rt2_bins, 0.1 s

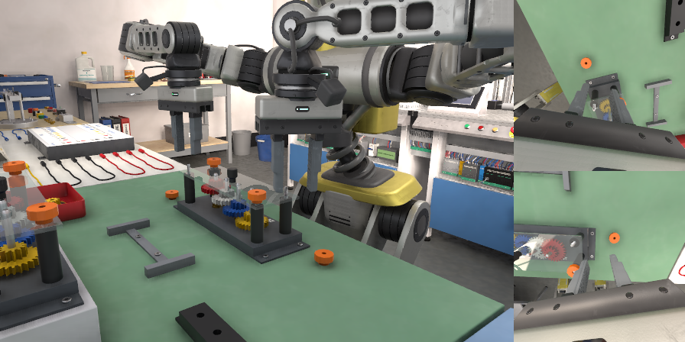R 322 -154 117, 0 1 -100, 10 -100 -1, 38. L 373 166 118, 1 -1 -100, 79 -62 1, 38. Base. Camera 817 516 285, -70 -67 -26, -69 72 0

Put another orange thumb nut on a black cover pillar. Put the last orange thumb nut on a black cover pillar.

0 132 119 114 127 128 158 167 124 137 114 128 128 169 167 128 128 128
